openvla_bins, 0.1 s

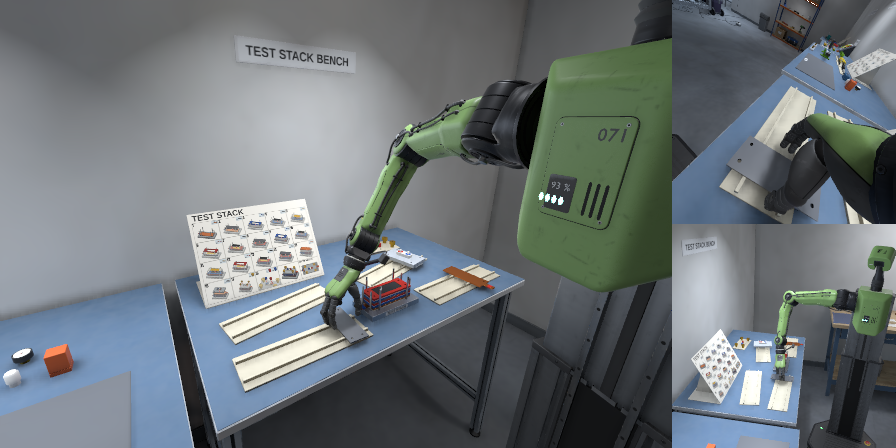R 26 258 847, 13 96 26, -84 24 -49, 69, tips 15 5 125, 24 89 125, 6 89 126, -10 40 66. Base. Camera 559, 1 -95 -32

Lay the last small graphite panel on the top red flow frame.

128 129 129 132 130 130 185 128 128 128 128 128 128 128 128 128 128 128 128 128 128 128
